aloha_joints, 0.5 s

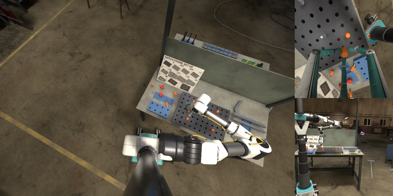R joints 16 80 -44 136 66 -78 -49, 341 -351 974, -2 4 -100, -21 98 4, 17, tips 0 -14 198, 14 8 199, -13 8 199. Torso joints 540. Base. Camera 28 -5 2039, 36 4 -93, 11 -99 -1
[0.280, 1.402, -0.760, 2.376, 1.144, -1.363, -0.847, 0.10, 0.000, -0.014, 0.198, 0.014, 0.008, 0.199, -0.013, 0.008, 0.199, 0.540, 0.000, 0.000, 0.000]

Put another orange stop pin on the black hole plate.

[0.233, 1.612, -0.748, 2.167, 1.336, -1.117, -1.143, 0.14, 0.000, 0.010, 0.188, -0.020, -0.011, 0.182, 0.021, -0.013, 0.181, 0.540, 0.000, 0.000, 0.000]
